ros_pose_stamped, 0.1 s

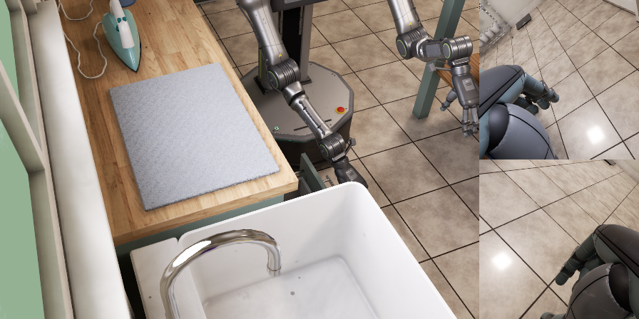R 691 -56 313, -2 7 -100, 95 31 0, 24, tips 18 27 148, 18 85 149, 8 52 88, -12 48 78, -26 46 71. L 728 267 635, 0 0 -100, -100 0 0, 114, tips 18 13 147, 25 -124 148, 5 -124 149, -15 -125 145, -33 -123 122. Camera 1721 -848 1879, -64 21 -73, 34 94 -3
right_pose: {position: {x: 0.6908, y: -0.0557, z: 0.3129}, orientation: {x: -0.588, y: -0.808, z: -0.020, w: 0.029}}
right_gripper: {position: 0.0239}
right_thumb: {thumb_x: 0.0177, thumb_y: 0.0267, thumb_z: 0.1480}
right_index: {index_x: 0.0177, index_y: 0.0851, index_z: 0.1493}
right_middle: {middle_x: 0.0076, middle_y: 0.0516, middle_z: 0.0881}
right_ring: {ring_x: -0.0117, ring_y: 0.0480, ring_z: 0.0784}
right_little: {little_x: -0.0257, little_y: 0.0463, little_z: 0.0706}
left_pose: {position: {x: 0.7285, y: 0.2668, z: 0.6352}, orientation: {x: 0.707, y: -0.707, z: -0.001, w: 0.001}}
left_gripper: {position: 0.1142}
left_thumb: {thumb_x: 0.0179, thumb_y: 0.0126, thumb_z: 0.1470}
left_index: {index_x: 0.0251, index_y: -0.1241, index_z: 0.1484}
left_middle: {middle_x: 0.0048, middle_y: -0.1245, middle_z: 0.1491}
left_ring: {ring_x: -0.0149, ring_y: -0.1253, ring_z: 0.1446}
left_little: {little_x: -0.0334, little_y: -0.1229, little_z: 0.1224}

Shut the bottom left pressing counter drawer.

right_pose: {position: {x: 0.6925, y: -0.0558, z: 0.3116}, orientation: {x: -0.588, y: -0.808, z: -0.020, w: 0.029}}
right_gripper: {position: 0.0241}
right_thumb: {thumb_x: 0.0176, thumb_y: 0.0268, thumb_z: 0.1480}
right_index: {index_x: 0.0174, index_y: 0.0846, index_z: 0.1493}
right_middle: {middle_x: 0.0076, middle_y: 0.0516, middle_z: 0.0883}
right_ring: {ring_x: -0.0117, ring_y: 0.0480, ring_z: 0.0785}
right_little: {little_x: -0.0253, little_y: 0.0463, little_z: 0.0698}
left_pose: {position: {x: 0.7285, y: 0.2667, z: 0.6353}, orientation: {x: 0.707, y: -0.707, z: -0.001, w: 0.000}}
